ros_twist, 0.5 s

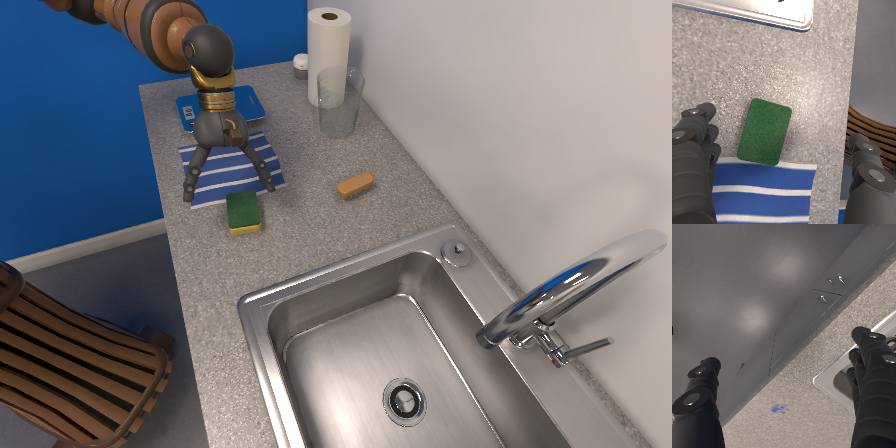R 700 -236 1114, 0 0 -100, 0 100 0, 126, tips 0 -75 145, 23 74 147, 0 74 147, -23 74 147. L 445 366 1017, 18 -36 -92, -69 -71 15, 126, tips 0 76 145, 23 -74 147, 0 -74 147, -23 -74 147. Camera 766 7 1507, -16 58 -80, 93 35 6

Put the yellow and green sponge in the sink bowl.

right_twist: {linear: {x: 0.000, y: 0.000, z: 0.000}, angular: {x: 0.00, y: 0.00, z: 0.00}}
right_gripper: {position: 0.126}
right_thumb: {thumb_x: 0.000, thumb_y: 0.000, thumb_z: 0.000}
right_index: {index_x: 0.000, index_y: 0.000, index_z: 0.000}
right_middle: {middle_x: 0.000, middle_y: 0.000, middle_z: 0.000}
right_ring: {ring_x: 0.000, ring_y: 0.000, ring_z: 0.000}
left_twist: {linear: {x: -0.006, y: 0.047, z: -0.012}, angular: {x: 0.30, y: -0.05, z: -0.32}}
left_gripper: {position: 0.126}
left_thumb: {thumb_x: 0.000, thumb_y: 0.000, thumb_z: 0.000}
left_index: {index_x: 0.000, index_y: 0.000, index_z: 0.000}
left_middle: {middle_x: 0.000, middle_y: 0.000, middle_z: 0.000}
left_ring: {ring_x: 0.000, ring_y: 0.000, ring_z: 0.000}
